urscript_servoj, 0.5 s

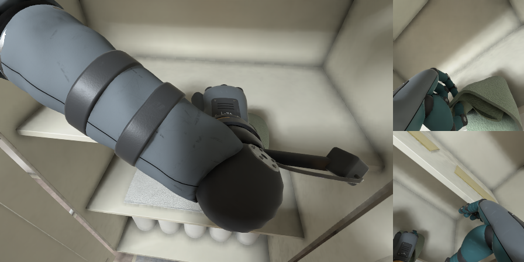R joints 169 16 -87 76 107 -109 62, 291 -36 1314, 32 -8 -94, 94 -6 33, 96, tips 15 -12 123, 21 106 124, 4 106 125, -13 107 122, -28 104 102. L joints 132 11 -102 130 63 -98 123, 403 -5 1012, 50 6 -87, -86 -9 -50, 3, tips 18 -35 105, 19 -60 106, 6 -46 63, -10 -42 56, -22 -42 51. Torso joints 619. Camera 134 10 1263, 70 9 -71, 13 -99 0
servoj([2.9548, 0.2765, -1.5270, 1.3214, 1.8684, -1.8964, 1.0873]) # right
rq_move(0) # right
set_thumb([0.015, -0.012, 0.123]) # right
set_index([0.021, 0.106, 0.124]) # right
set_middle([0.004, 0.106, 0.125]) # right
set_ring([-0.013, 0.107, 0.122]) # right
set_little([-0.028, 0.104, 0.102]) # right
servoj([2.2998, 0.1940, -1.7881, 2.2773, 1.1009, -1.7140, 2.1550]) # left
rq_move(247) # left
set_thumb([0.018, -0.035, 0.105]) # left
set_index([0.019, -0.060, 0.106]) # left
set_middle([0.006, -0.046, 0.063]) # left
set_ring([-0.010, -0.042, 0.056]) # left
set_little([-0.022, -0.042, 0.051]) # left
set_torso([0.619])

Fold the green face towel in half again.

servoj([2.2976, 0.1906, -1.7906, 2.2824, 1.0945, -1.7184, 2.1666]) # left
rq_move(255) # left
set_thumb([0.019, -0.043, 0.102]) # left
set_index([0.020, -0.053, 0.104]) # left
set_middle([0.006, -0.045, 0.063]) # left
set_ring([-0.010, -0.043, 0.055]) # left
set_little([-0.021, -0.041, 0.052]) # left
